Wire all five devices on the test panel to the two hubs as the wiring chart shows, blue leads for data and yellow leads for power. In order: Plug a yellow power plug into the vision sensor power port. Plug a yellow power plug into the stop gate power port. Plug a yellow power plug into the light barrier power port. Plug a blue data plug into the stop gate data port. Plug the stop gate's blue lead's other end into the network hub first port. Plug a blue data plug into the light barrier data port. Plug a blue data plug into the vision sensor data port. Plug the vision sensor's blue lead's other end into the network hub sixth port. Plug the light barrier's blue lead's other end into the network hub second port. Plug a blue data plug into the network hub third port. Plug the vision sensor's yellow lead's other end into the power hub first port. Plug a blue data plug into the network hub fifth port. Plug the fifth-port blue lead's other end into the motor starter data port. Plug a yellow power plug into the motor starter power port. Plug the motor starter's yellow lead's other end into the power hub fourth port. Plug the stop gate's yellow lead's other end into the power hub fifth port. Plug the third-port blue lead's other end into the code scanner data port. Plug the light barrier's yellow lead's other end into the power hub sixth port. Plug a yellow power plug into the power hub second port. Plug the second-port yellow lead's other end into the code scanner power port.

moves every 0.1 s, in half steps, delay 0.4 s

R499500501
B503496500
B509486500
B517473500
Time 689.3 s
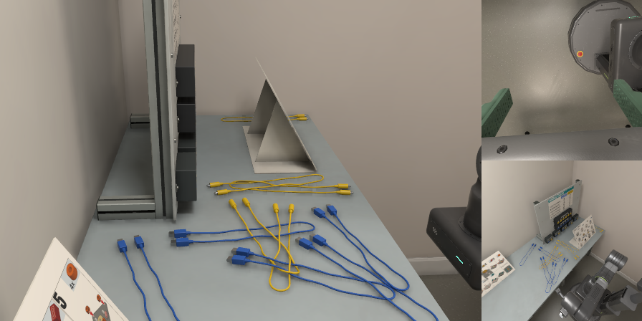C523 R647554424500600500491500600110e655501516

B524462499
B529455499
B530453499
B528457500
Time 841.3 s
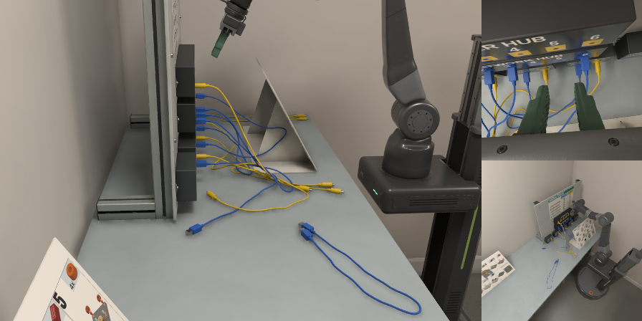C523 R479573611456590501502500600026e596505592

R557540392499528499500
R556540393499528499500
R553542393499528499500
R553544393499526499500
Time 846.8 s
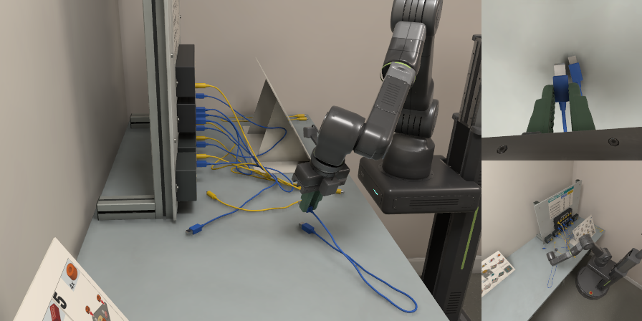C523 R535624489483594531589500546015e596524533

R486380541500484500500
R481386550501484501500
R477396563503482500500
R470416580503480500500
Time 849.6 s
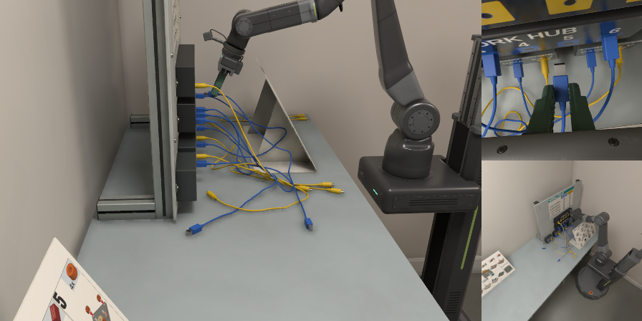C523 R474602613461592498495500600015e583510594

R501498499
hold
hold
R503498497
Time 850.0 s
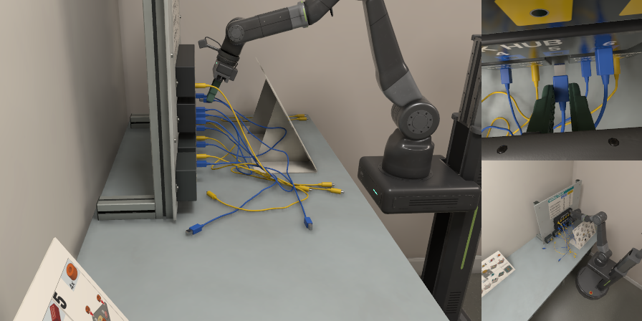C523 R472606616461592497492500600015e577513596

hold
hold
R501498499
hold
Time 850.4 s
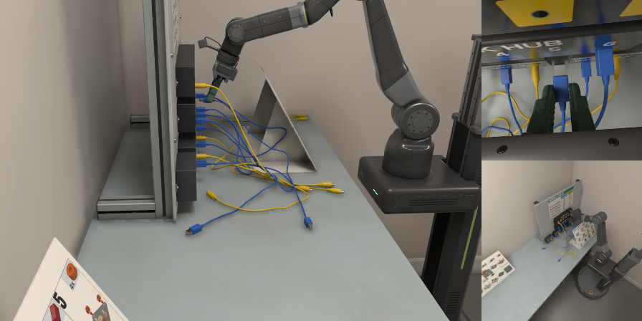C523 R472606616461592497492500600015e576514596

R497498500
R490498498501498501500
R484500498
R486500497
R487498498
R484498498
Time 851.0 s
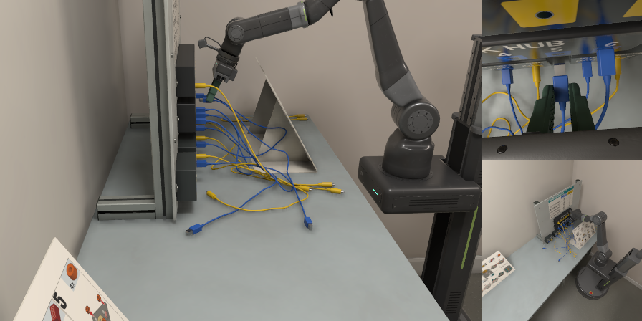C523 R471606615461592497492500600015e576514596

R479498498500500503500
R473498498498500507500
R470498498
R476500498500500508500
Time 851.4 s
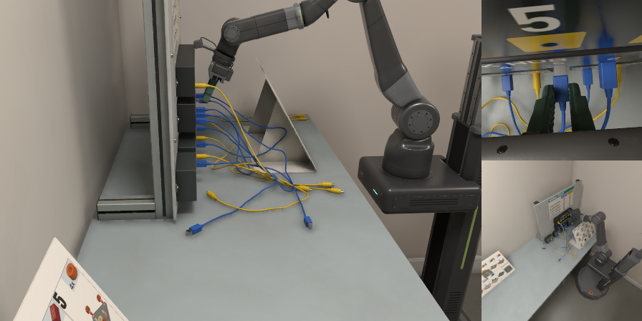C523 R468606615461592497491500600015e574515595

R484498498501500507500
R493498498500500503500
R499498499501500501500
hold
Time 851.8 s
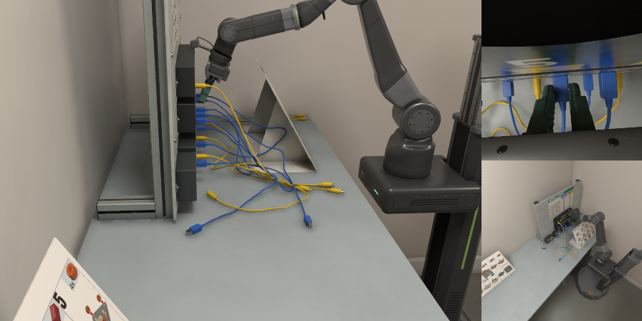C523 R466606615461592496491500600015e571517596

R499498499500500503500
hold
hold
hold
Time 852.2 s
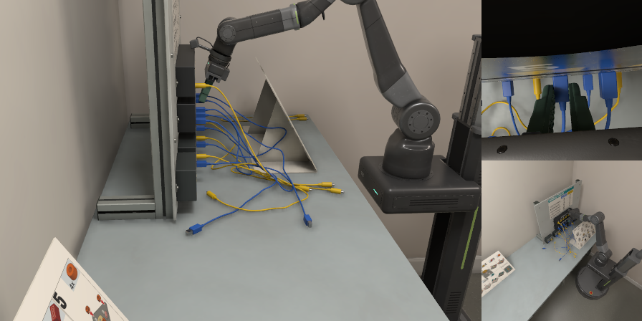C523 R466606615461592497491499600015e571516595

R500498500500500500512
hold
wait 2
R504494499
R513474499
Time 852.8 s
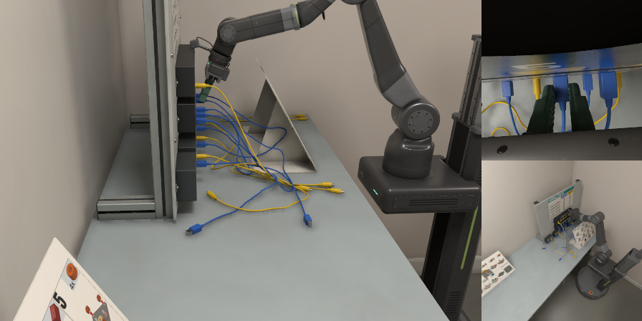C523 R466606615462592497491500600015e571516595

R524452497500498500500
R542440483500490500500
R558442465500482500500
R573448446501474499500
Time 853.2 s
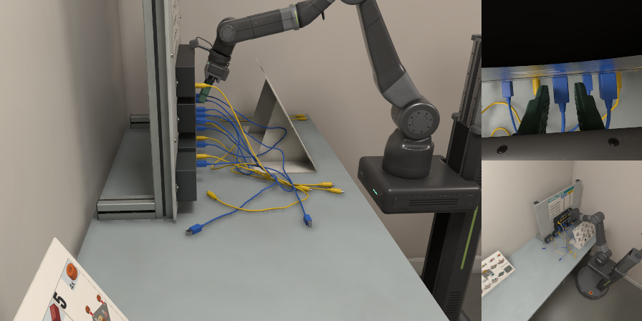C523 R466606615461592497491500600027e573516595

R580454431500468497500
R579464418500462497500
R575474411500460497500
R570488405499460499500
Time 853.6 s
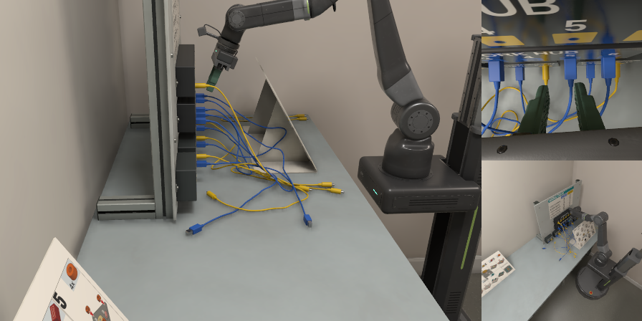C523 R475594610461592494482499598027e586509593

R564498399499460499500
R557510397500460500500
R553518396500460500500
R550528398497460500500
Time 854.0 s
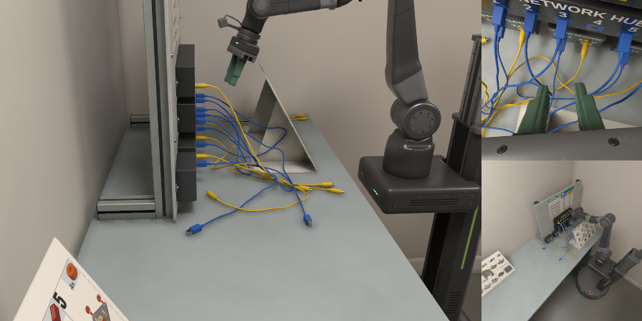C523 R490587594465593485459499591027e598505591

R549536403497460500500
R548542405497460500500
R550548404497458500500
R550550407496458501500
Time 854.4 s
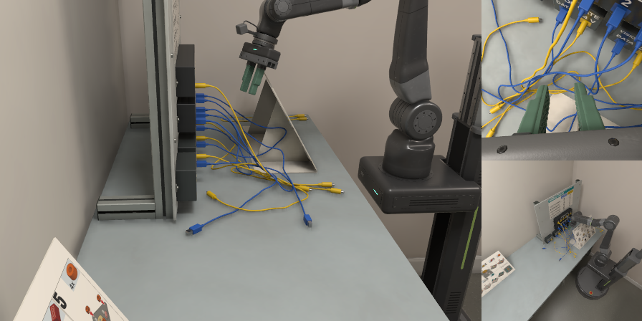C523 R504590570472593475431499573027e608502587

R550554410496460501500
R551556411496460501500
R551556411496460501500
R551558414497460500500
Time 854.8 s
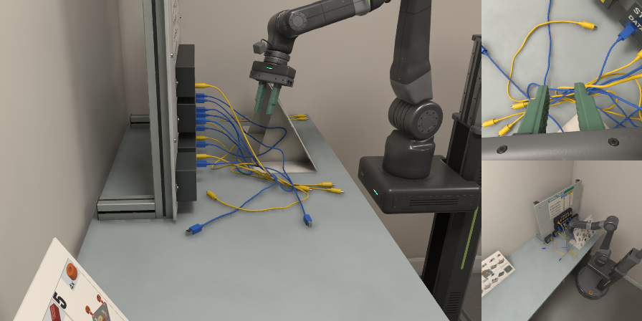C523 R514599549481592466413500549027e607503583

R551560417497460500500
R551564417497460500500
R549566421496464498500
R539574433496470498500
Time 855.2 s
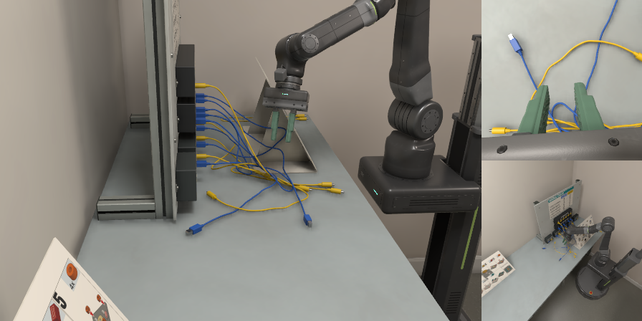C523 R524610532490591460403499524027e603504579

R527580450497478500500
R515572469
R509556486
R503530497
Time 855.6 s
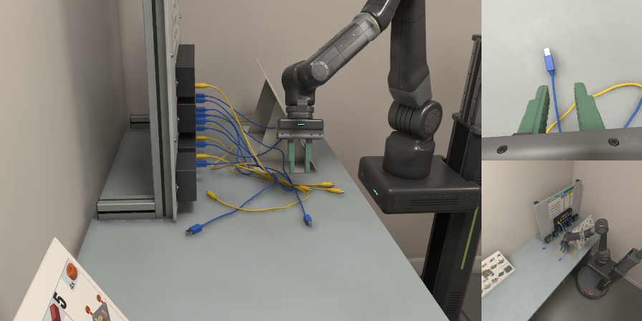C523 R535624514502590457400500495027e596508568

hold
hold
hold
hold
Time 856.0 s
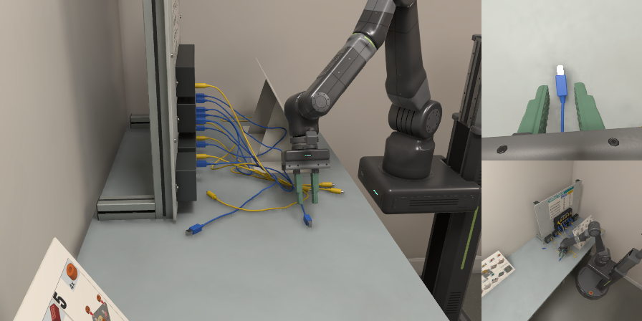C523 R538639506506590457401500486027e588514558

hold
R501498504
hold
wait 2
R502512490500498500500
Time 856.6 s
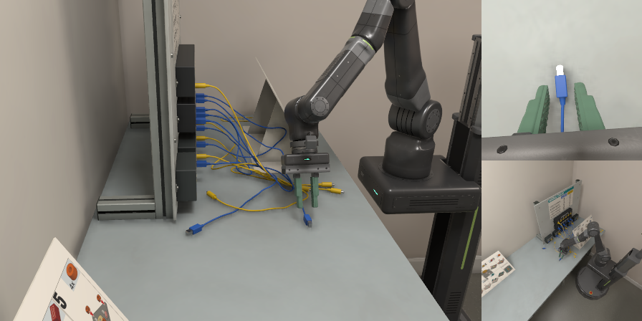C523 R538641506506590457401500486027e587514558

R503524480
R503532480
R502530487
R497518494
R493502498
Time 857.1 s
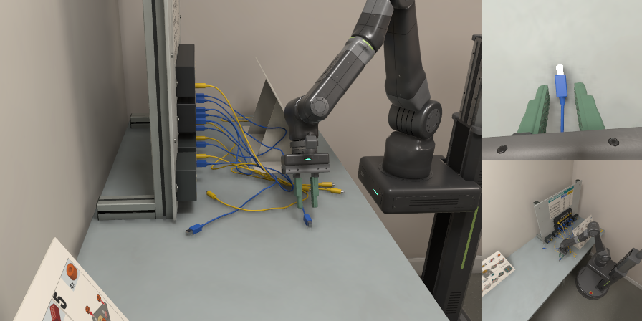C523 R538642505507590457401500485027e586516555

R493492501
R493490501
R490488501
R489488500
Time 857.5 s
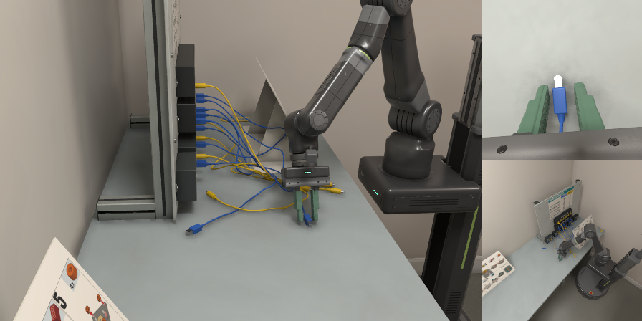C523 R538648502507590457401500485027e583519552

R486492500
R486494500
R489496500
R491496503
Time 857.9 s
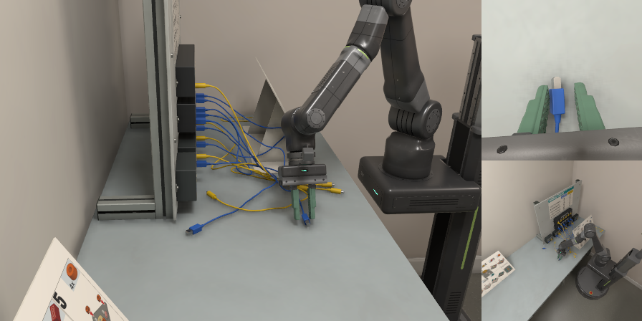C523 R536646502507590457401500485027e583518553

R500490511
R512482522
R518478525
R515482522
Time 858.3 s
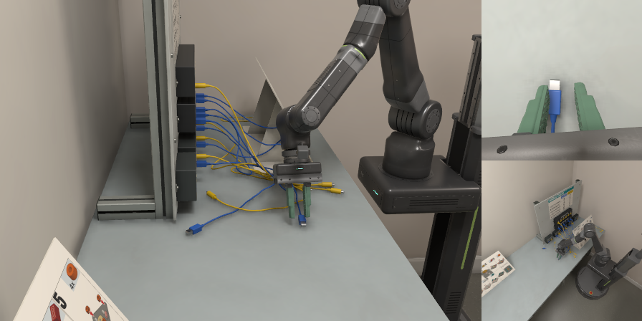C523 R533645501507590457401500485027e582519553

R508490512
hold
hold
R503508500499508501500
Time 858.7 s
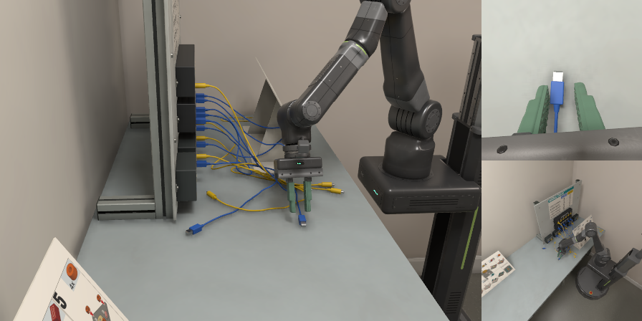C523 R535641505507590457401500485027e585516557

R503520497499514501500
R503526494500516500500
R500524494500512500500
R503522497500508500500
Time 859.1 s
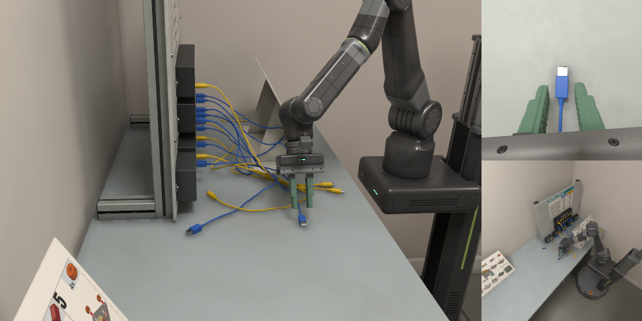C523 R535642506505590456401500487027e585516557

R503520500
R503512500
hold
R501498501
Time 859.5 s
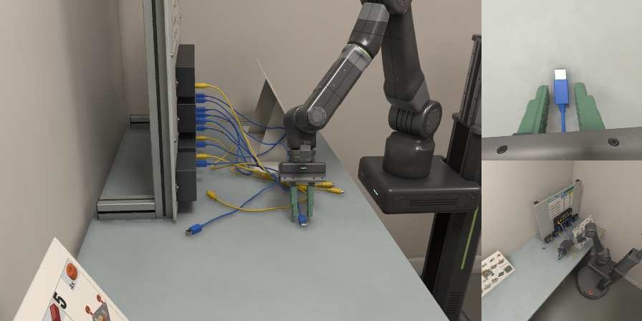C523 R535647504502590456400500496027e583518554

R501498501500500500473
hold
hold
hold
hold
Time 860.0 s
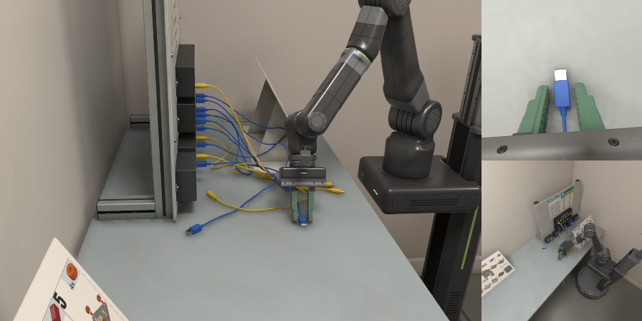C523 R535649504501590456400500496027e582519553

hold
hold
hold
R497472511500506500500
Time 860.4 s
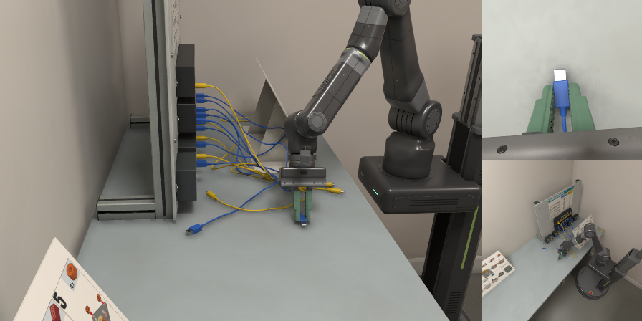C523 R536649504501590456400500496015e582519553

R489446524500514500500
R477430549500526500500
R464426572501536501500
R458420586503538500500
R457418589507534499500
R456416591507530499500
R456414591507526499500
